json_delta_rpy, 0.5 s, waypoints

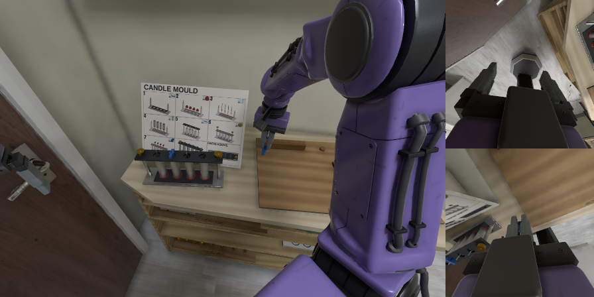R 418 -424 1011, 0 -1 -100, -84 -54 0, 9. L 511 186 1106, 0 0 -100, 0 -100 0, 94. Base. Head -34 43. Camera 118 -46 1425, 60 -41 -69, -56 -83 0

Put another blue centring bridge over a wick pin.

{"right": {"position": {"x": 112.9, "y": 188.0, "z": 41.5}, "rotation": {"roll": 0.4, "pitch": -0.1, "yaw": 12.2}, "grip": 0.00}, "left": {"position": {"x": 0.1, "y": -0.1, "z": 0.0}}}
